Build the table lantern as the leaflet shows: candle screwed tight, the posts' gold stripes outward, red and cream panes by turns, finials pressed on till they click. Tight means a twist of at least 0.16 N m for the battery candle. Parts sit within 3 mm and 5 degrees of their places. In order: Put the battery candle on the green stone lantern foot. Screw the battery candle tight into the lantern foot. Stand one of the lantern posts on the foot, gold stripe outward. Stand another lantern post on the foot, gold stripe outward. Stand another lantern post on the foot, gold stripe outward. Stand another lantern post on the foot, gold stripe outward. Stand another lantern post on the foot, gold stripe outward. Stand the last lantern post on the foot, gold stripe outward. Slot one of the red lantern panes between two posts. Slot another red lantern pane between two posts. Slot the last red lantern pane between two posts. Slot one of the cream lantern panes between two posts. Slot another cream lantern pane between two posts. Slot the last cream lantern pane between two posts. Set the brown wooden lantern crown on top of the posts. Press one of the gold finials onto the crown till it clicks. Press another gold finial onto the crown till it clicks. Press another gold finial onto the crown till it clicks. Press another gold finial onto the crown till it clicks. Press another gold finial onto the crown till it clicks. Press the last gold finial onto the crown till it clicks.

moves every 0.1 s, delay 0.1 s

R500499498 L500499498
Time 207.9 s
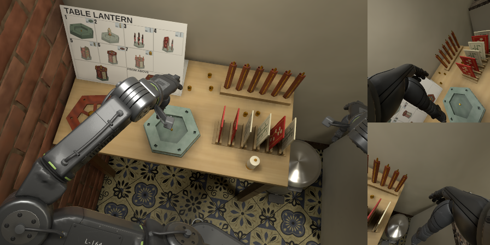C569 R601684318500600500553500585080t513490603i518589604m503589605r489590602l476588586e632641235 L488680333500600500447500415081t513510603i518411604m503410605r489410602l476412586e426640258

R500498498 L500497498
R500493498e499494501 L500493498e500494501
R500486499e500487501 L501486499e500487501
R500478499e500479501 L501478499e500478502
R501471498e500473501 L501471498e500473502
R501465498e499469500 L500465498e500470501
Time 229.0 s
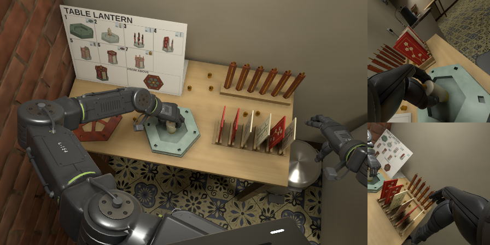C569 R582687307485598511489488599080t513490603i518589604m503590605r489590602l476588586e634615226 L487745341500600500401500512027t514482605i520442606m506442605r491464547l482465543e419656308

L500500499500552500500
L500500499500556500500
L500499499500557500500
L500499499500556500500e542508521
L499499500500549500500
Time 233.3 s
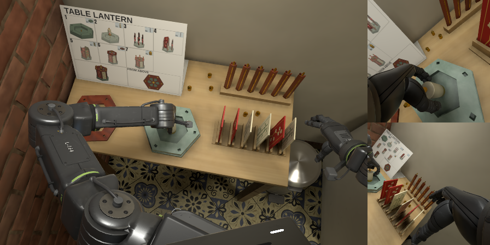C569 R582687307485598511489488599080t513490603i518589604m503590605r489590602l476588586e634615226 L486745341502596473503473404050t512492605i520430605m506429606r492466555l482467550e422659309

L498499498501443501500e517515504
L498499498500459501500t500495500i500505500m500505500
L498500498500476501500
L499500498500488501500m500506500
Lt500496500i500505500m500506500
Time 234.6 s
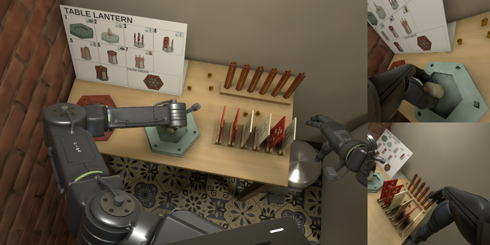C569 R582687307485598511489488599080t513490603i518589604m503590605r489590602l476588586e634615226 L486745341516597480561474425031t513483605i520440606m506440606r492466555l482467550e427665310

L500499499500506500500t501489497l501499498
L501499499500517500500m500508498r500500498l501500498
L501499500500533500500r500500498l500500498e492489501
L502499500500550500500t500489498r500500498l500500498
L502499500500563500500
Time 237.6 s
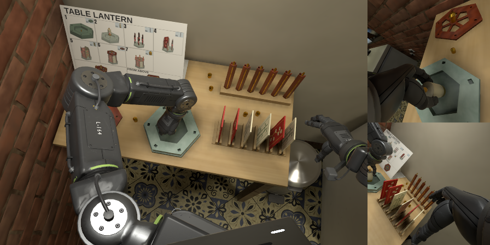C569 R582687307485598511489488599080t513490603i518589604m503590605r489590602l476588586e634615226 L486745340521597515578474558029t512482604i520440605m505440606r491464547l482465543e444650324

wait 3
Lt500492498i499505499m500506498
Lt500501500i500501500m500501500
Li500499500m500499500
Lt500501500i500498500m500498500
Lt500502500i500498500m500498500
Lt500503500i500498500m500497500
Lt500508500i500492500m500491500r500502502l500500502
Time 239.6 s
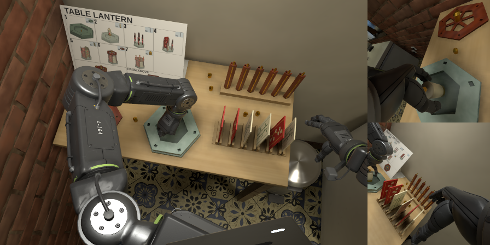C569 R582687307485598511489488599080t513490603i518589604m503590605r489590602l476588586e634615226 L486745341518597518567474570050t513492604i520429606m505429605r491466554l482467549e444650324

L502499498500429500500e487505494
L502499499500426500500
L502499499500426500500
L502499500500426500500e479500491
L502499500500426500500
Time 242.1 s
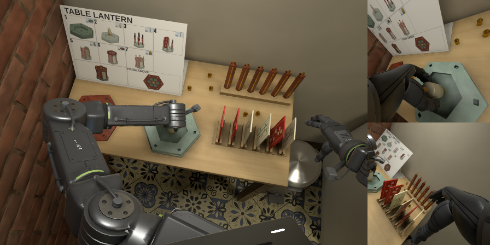C569 R582687307485598511489488599080t513490603i518589604m503590605r489590602l476588586e634615226 L486745341517596479560474424041t513487604i520434606m505434605r491466555l482467550e428663312

Lt500496500i500505500m500505500
Lt500496500i500506500m500505500
Lt500496500i500506500m500505500
Lt500499500i500506500m500505500
L500500499500505500500t500495499i500503499m500502499e500496503
L501500499500516500500t501488498i499506498m500505498r500500498l500500498
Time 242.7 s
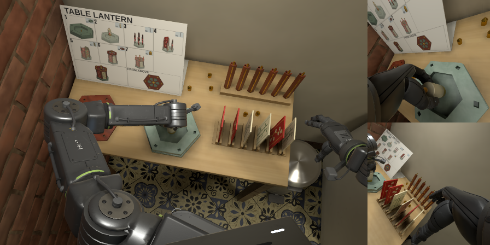C569 R582687307485598511489488599080t513490603i518589604m503590605r489590602l476588586e634615226 L486745341516597480561474425031t513484605i520440606m505440606r491466555l482467550e428663312

L501499499500531500500t501481495i499508497m500507497
L502499499500548500500t501482496r500500498
L502499499500562500500i499510498m500509497r500500498l501500498
L502499499500570499500r500500498e485481498
L502499499500573499500r500500498l501500498
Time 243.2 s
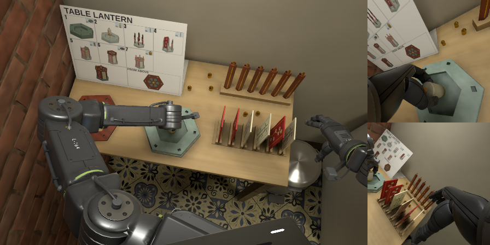C569 R582687307485598511489488599080t513490603i518589604m503590605r489590602l476588586e634615226 L486745341504596474516474405029t513482604i521441605m505440605r492466552l482467547e424658312

L502499498500574499500r500500498l500500498
L502499497500575499500
L501499497500575499500t501482496i498509498r500500498l500500498e502480509
L501499497500575499500
L500499497501574499500
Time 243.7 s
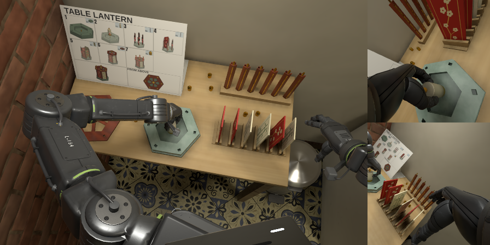C569 R582687307485598510489488599080t513490603i518589604m503590605r489590602l476588586e634615226 L487745341480596482429473435029t513482604i520441605m505439605r492466549l482467545e423651313

L499499497501574499500r500499498l500499499
L499499497500574499500
L499500497500574499500
L499500497499575499500
L498500497499575499500e523508511
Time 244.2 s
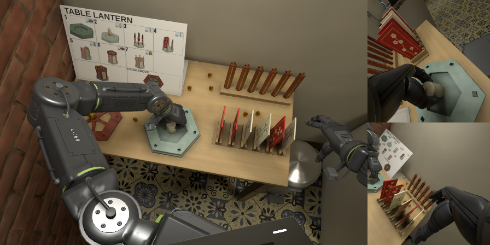C569 R582687307485598511489488599080t513490603i518589604m503590605r489590602l476588586e634615226 L487745340474596507406473523029t514481605i520440605m505439605r492465547l482466543e428649318

L498500498498576500500
L498500498499575500500
L497500498499575500500t500484495i499511497r500499499l500499499e528504513
L497500499499575500500
L497499499500575501500
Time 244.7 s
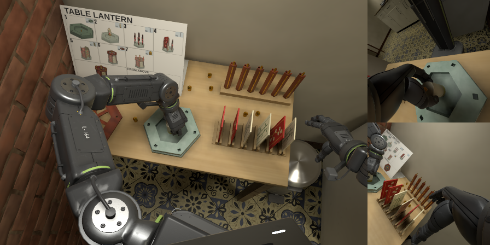C569 R582687307485598511489488599080t513490603i518589604m503590605r489590602l476588586e634615226 L486745340493597525468474591029t514481604i520440605m505439605r492465547l482465543e437651322

L497499500500575501500e524498510
L497499501500575501500
L498499501500570501500
L498499501500560501500
L499499501501545501500e510495505
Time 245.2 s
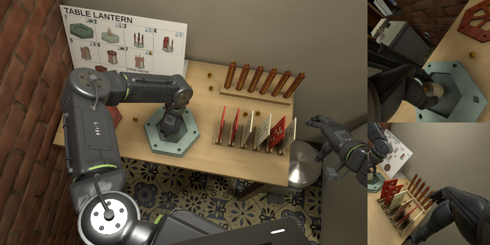C569 R582687307485598511489488599080t513490603i518589604m503590605r489590602l476588586e634615226 L486745340517597520557474578029t513481604i520441605m505439605r492464547l482465542e444650324

L499499500501527501500
hold
hold
hold
hold
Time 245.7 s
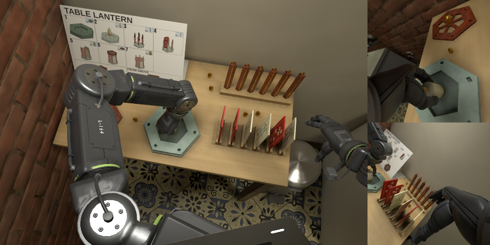C569 R582687307485598511489488599080t513490603i518589604m503590605r489590602l476588586e634615226 L486746340521597515579474556029t513482604i520441605m505440605r492464547l482465542e445649325

Lt500486497i499507499m500508498
Lt500495499i499503499m500503499
Lt500501500i500499500m500499500
Lt500501500i500499500
Lt500502500i500499500m500498500
Lt500502500i500498500m500498500
Lt500505500i500495500m500495500r500500501l500500501
Lt500508500i500491500m500492500r500500503l501502502
Lr500501503l500501503
Lr500502505l500501505
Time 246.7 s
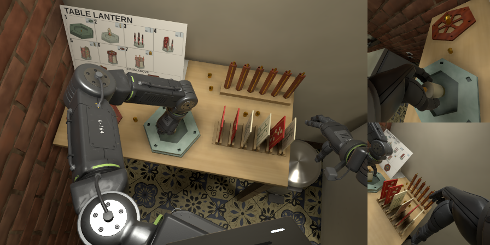C569 R582687307485598511489488599080t513490603i518589604m503590605r489590602l476588586e634615226 L486745341521597515579474556045t513489604i521432605m505431605r492465548l482466544e445649325

Lm500499500r500501504l500501504
Li499500500l500500503
L500500499500499500500r500500503
L500500499500491500500r500500502l500500501
L501499498500479500500
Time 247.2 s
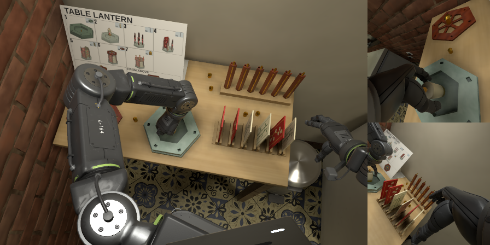C569 R582687307485598511489488599080t513490603i518589604m503590605r489590602l476588586e634615226 L486745341521597515578474556050t513492604i520429605m505429605r492466554l482467548e445649325

L501499498500461500500r500500501l501501501
L501499498500444500500l501500501e493506496
L501499498500432500500
L502500498500427500500
L502499499500426500500e482503492
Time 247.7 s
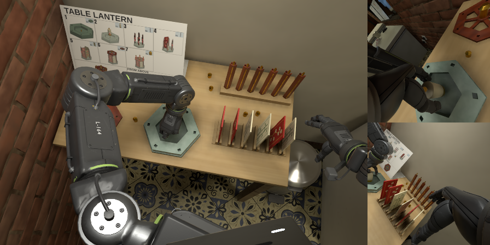C569 R582687307485598511489488599080t513490603i518589604m503590605r489590602l476588586e634615226 L486745340509597525532474591050t513492604i520430605m505429605r492466555l482467550e442651323

L502499499500426500500
L502499500500426499500
L502499500500425499500e476497490
L501499501500425499500
L501499502500424499500
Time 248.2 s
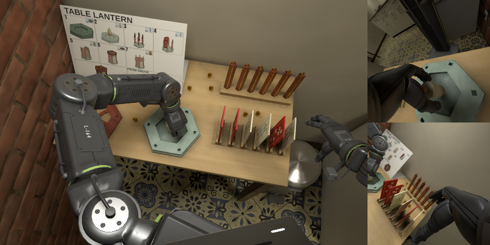C569 R582687307485598511489488599080t513490603i518589604m503590605r489590602l476588586e634615226 L486746340484596521442473577050t513492604i520430605m505429605r492466555l482467550e433651320

L501499501500425499500
L501499501500426499500e484491493
L502498500500427499500e484495491
L501498500501428498500
L501499500501427498500
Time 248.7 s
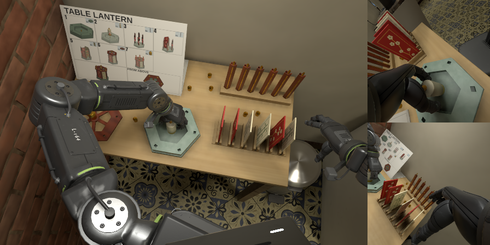C569 R582687307485598511489488599080t513490603i518589604m503590605r489590602l476588586e634615226 L486746341472596498404472494050t513492604i520430605m505429605r492466555l482467550e425648316

L501498501501426498500
L500498502502425499500
L499498502502426499500
L498499502502425500500
L498499502502425500500e508519498
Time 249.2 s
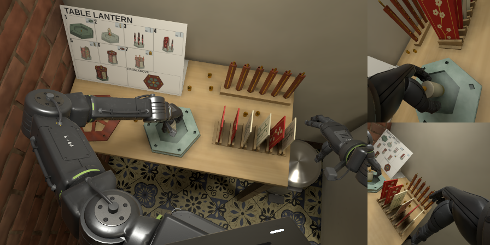C569 R582687307485598511489488599080t513490603i518589604m503590605r489590602l476588586e634615226 L486746340487596476451472417050t513492604i520430605m505429605r492466555l482467550e422654311

L498499501502424501500
L498499500502424501500e519517506
L498499498501433501500
L498499498501445501500t500498500i500502500m500501500
L499499498501464501500t500494500i500505500m500505500
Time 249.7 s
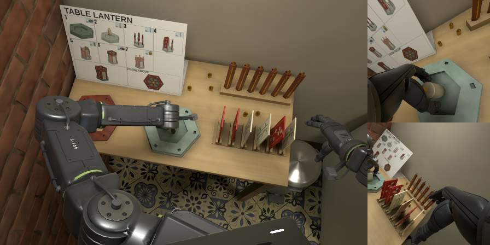C569 R582687307485598511489488599080t513490603i518589604m503590605r489590602l476588586e634615226 L486745341510596475534473410050t513492604i520430605m505429605r492466555l482467550e426660312

L499500498500480501500i500505500
Lt500495500i500505500m500505500
L499499499500497501500t500496500i500505500m500505500
Lt500496500i500505500m500505500
L500499499t500496500i500505500m500505500
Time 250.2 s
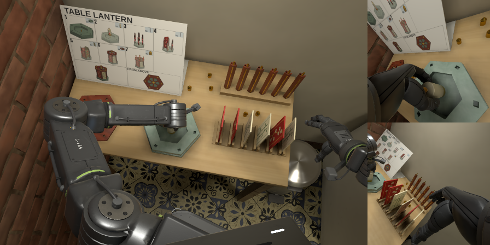C569 R582687307485598511489488599080t513490603i518589604m503590605r489590602l476588586e634615226 L486746341517596480561474425037t513486604i520436605m505436605r492466555l482467550e428662312

Lt500496500i500504500m500505500
L500500499500501500500t500501500i501500500m500505500
L500500499500509500500t500495499i500502499m500502499
L501500499500521500500t501488498i499505499m500504498r500500498l500500498
L502499499500538500500t501486497i499506499m500505498e491489500
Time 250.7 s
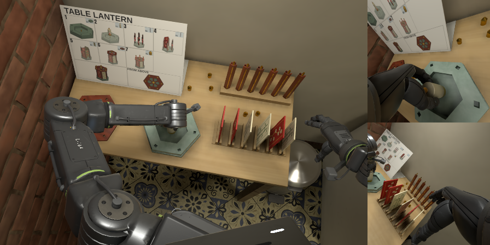C569 R582687307485598511489488599080t513490603i518589604m503590605r489590602l476588586e634615226 L486746341515597479558474423031t513484604i520440605m505440605r492466555l482467550e428662312

L502499500500554499500t500488498r500500497
L502499499500565499500t500488498i500507499m500506499l500500498
L502499499500572499500t500487498r500500498
L502499498500574499500t500485497i499508499m500507498r500500498l501500498e489480500
L502500498500575499500t501484496i499509498m500509497r500500498l501499498
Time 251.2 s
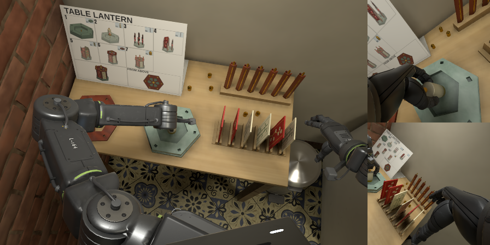C569 R582687307485598511489488599080t513490603i518589604m503590605r489590602l476588586e634615226 L486746341497596474490473404029t513482605i520440605m505440605r492466552l482467547e423656312

L501500497500575499500t501483496r500500498
L501500497500574499500r500500498l500500498
L500499496501573499500r499500498l500500498
L500499497501572499500
L499500497501572499500
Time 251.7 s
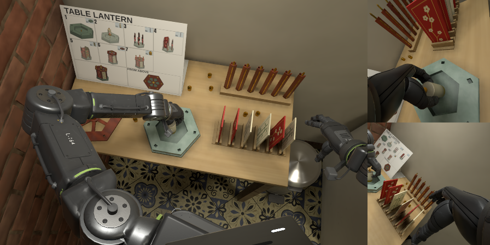C569 R582687307485598511489488599080t513490603i518589604m503590605r489590602l476588586e634615226 L487746341476596488414473456029t513481604i520440605m505439605r492466549l482466544e424649315

L499500497500573499500r500499499l500499499
L499500497499574499500e521505512
L498500497499575499500
L498500497499575499500
L498500497499575500500e526507512
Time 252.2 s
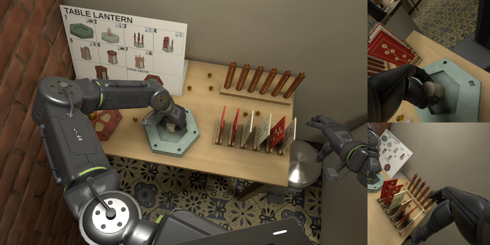C569 R582687307485598511489488599080t513490603i518589604m503590605r489590602l476588586e634615226 L487746341477596513415474546029t514481605i521440605m505439605r492465548l482465543e431650319

L497500498499575500500i498510498m500510497r500499499
L497500498499576501500
L497500499499576501500e529501512
L497500499500575501500
L497500500500575501500
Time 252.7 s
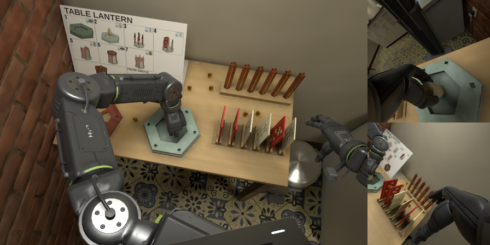C569 R582687307485598511489488599080t513490603i518589604m503590605r489590602l476588586e634615226 L486746340497597526483474595029t514481605i520440605m505440605r492465547l482465543e438651322

L497500501500574501500e521495509
L497500501500567501500
L498499501500556501500
L499499501500539501500
hold
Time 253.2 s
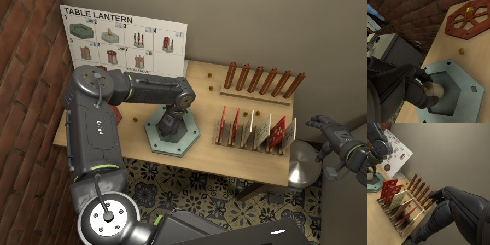C569 R582687307485598511489488599080t513490603i518589604m503590605r489590602l476588586e634615226 L486746340520597517570474566029t514481605i520440605m505440605r492465547l482465543e445649325

L499500500501510501500t499486496i499509498m500508498r500499500
Lt500484496i499510498m500509498
L500500499501501500500
hold
Lt501485496i499508498
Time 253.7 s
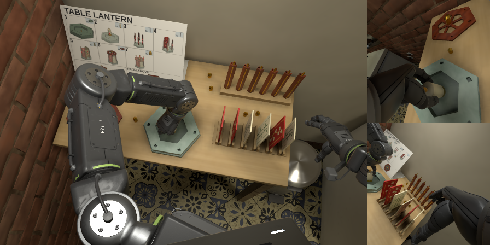C569 R582687307485598511489488599080t513490603i518589604m503590605r489590602l476588586e634615226 L486746340521597515579474556029t513482604i520441605m505440605r492464547l482465543e446649325

Lt500493499i499504499m500504499
Lt500501500i500499500m500499500
Lt500501500
Lt500502500i500499500m500498500
Lt500502500i500498500m500498500
Lt500504500i500496500m500496500
Lt500508500i500490500m500491500r500502502l500500502
L499499499i500492500m500493500r500503503l500501503
Lr500501504l500502505
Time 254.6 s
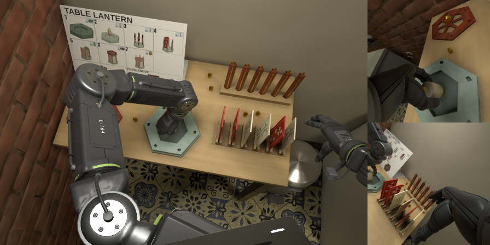C569 R582687307485598511489488599080t513490603i518589604m503590605r489590602l476588586e634615226 L486746341521597515579474556044t513489605i520432606m505432605r492465548l482465543e446649325

Lr500500503l500501503
Lr500500502
Lr500500502l500500501
L500499499500493500500i499500500l500500501
L500499499500482500500r500500502l500500501
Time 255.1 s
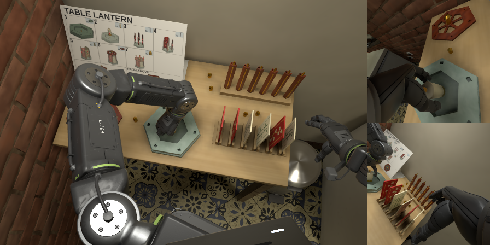C569 R582687307485598511489488599080t513490603i518589604m503590605r489590602l476588586e634615226 L486746341521597515578474557050t513492605i520429605m505429605r492466553l482467548e445649325

L501500498500464500500l500500501
L501500498500447500500r500500502l500500501e493504496
L502500498500434500500r500500502l501500502
L502499498500428500500
L502499498500426500500e482503492
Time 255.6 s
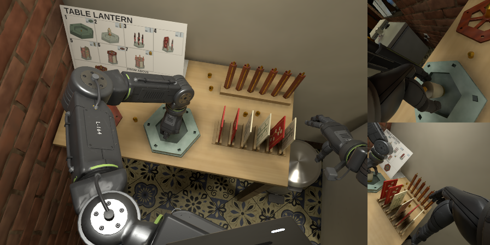C569 R582687307485598511489488599080t513490603i518589604m503590605r489590602l476588586e634615226 L486746341510597524536474590050t513492605i519429605m505429605r492466555l482467550e444650324

L502499499500426500500
L502499500500426499500
L501499501500425499500e476498490
L501499501500425499500
L501499501500424499500
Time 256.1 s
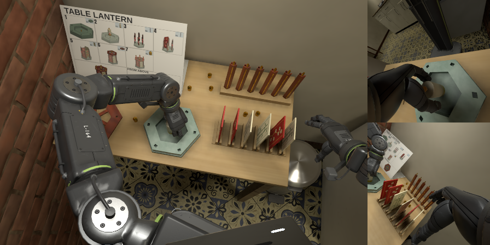C569 R582687307485598511489488599080t513490603i518589604m503590605r489590602l476588586e634615226 L486746341482596520438473573050t513492605i519429605m505429605r492466556l482467550e434650320

L501499501500425499500e479491491
L501499501500426499500
L501499500500427499500
L501499500500428498500e484502489
L502498500501427498500
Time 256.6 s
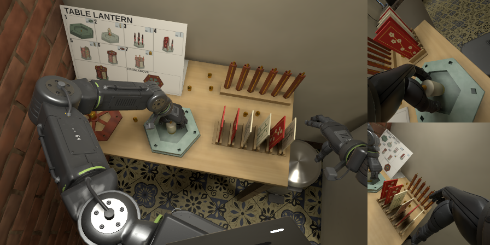C569 R582687307485598511489488599080t513490603i518589604m503590605r489590602l476588586e634615226 L486746341472596496405472489050t513492605i519429605m505429605r492466556l482467550e426648317

L500498500501426498500
L500498501502425499500
L499498502502425499500
L499498503502425500500e502519494
L498499502502424500500
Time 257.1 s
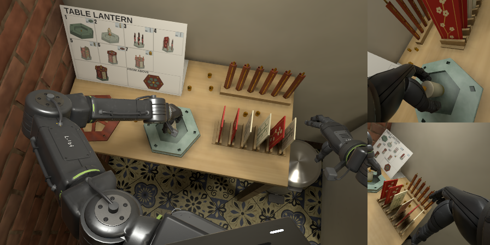C569 R582687307485598511489488599080t513490603i518589604m503590605r489590602l476588586e634615226 L486746340486596476448472419050t513492605i519429605m505429605r492466556l482467550e422653312

L498499501502424500500e513518502
L498499500502424501500
L497499499501431501500e519515506
L497499498501442501500m500501500
L498499498500460501500t500495500i500505500m500505500
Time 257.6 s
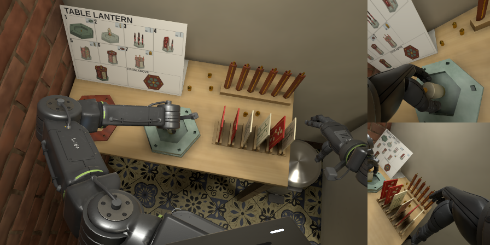C569 R582687307485598511489488599080t513490603i518589604m503590605r489590602l476588586e634615226 L486746341511596476538473411050t513492605i519429605m505429605r492466556l482467550e426659312

L499499498500477501500
Lm500505500
L499500498500496501500t500496500i500505500m500505500
L500500499t500496500i500505500m500505500
Lt500496500i500505500m500505500
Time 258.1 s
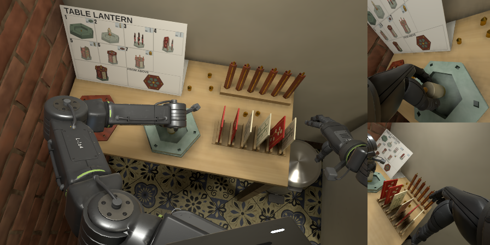C569 R582687307485598511489488599080t513490603i518589604m503590605r489590602l476588586e634615226 L486746341517596480561474425036t513486605i519437605m505437605r492466556l482467550e429662313

Lt500496500i500505500m500505500
Lt500496500i500505500m500503500
Lt500499500i500501500m500501500
Lt501490498i500504499m500505498r500500499l500500499
Lt501481495i499508498m500509497r500500497l500500498
Lt502475493i499512497m500512496
L500499499500507500500t502477493m500512496l500500498
L500499499500518500500t502476493i499513497m500514496r500500498l500500498
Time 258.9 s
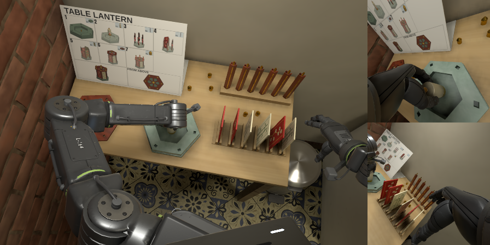C569 R582687307485598511489488599080t513490603i518589604m503590605r489590602l476588586e634615226 L486746341516597480561474425029t513482604i520440605m505440605r492466553l482467548e429662313

L501499500500535500500m500514495r500500498
L502499500500552499500r500500498l501500498e487486498
L502499499500564499500
L503499499500571499500r500500498l500500498
L502499498500574499500
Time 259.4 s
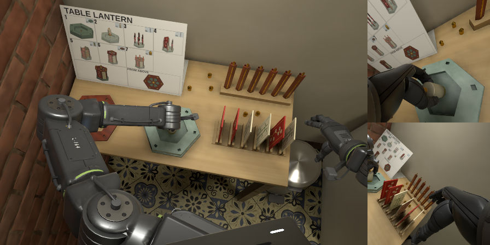C569 R582687307485598511489488599080t513490603i518589604m503590605r489590602l476588586e634615226 L486746341503597474512474404029t513482605i520441605m506440605r492466551l483467546e424657312

L502499497500575499500e493480503
L502499497500576499500r499499498l500499499
L501499496500575499500
L500499496500574499500
L500499496500573499500
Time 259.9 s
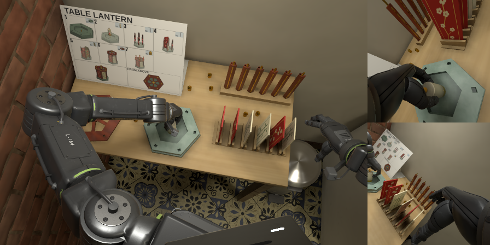C569 R582687307485598510489488599080t513490603i518589604m503590605r489590602l476588586e634615226 L487746341481596481432474432029t513482605i520441605m505440605r492465548l482466544e423651313

L499500497500573500500r500499499l500499499
L499500497500573500500
L498500497500574500500
L498500497499575499500e521509510
L497500497499574499500
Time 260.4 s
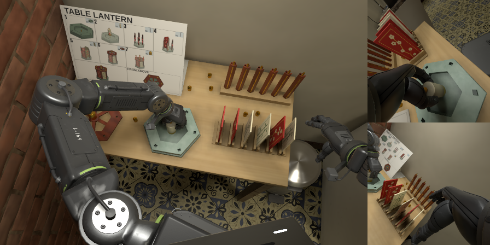C569 R582687307485598511489488599080t513490603i518589604m503590605r489590602l476588586e634615226 L487746341474596508407473527029t513481605i520441606m506440605r491464547l482465543e429649318

L497500497498572500500
L497500498499566500500
L497500498499558501500e523503510
L496499499499552501500
L496499499500549501500
